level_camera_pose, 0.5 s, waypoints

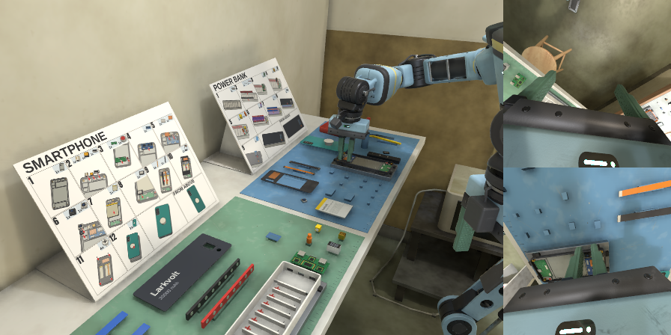R 287 543 1114, 0 100 0, -90 0 45, 16. L 317 377 417, 0 100 0, 8 0 -100, 110. Base. Camera 1418, 0 46 89, 100 0 0
R572636529500600500410500545016 L579594354500600500508500400110 B500500500

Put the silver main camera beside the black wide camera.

R547636499500600500401500486024
